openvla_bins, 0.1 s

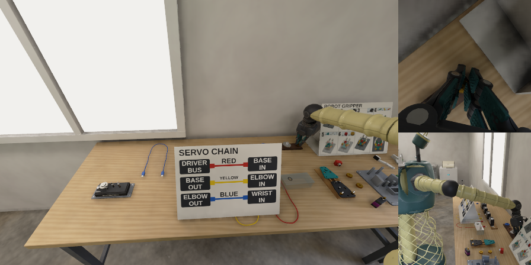R 628 53 982, 17 68 71, 62 48 -62, 10. Base. Head -6 37. Camera 1493, 0 -80 -60

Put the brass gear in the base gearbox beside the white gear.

128 126 126 128 128 128 18 128 128 128 128 128
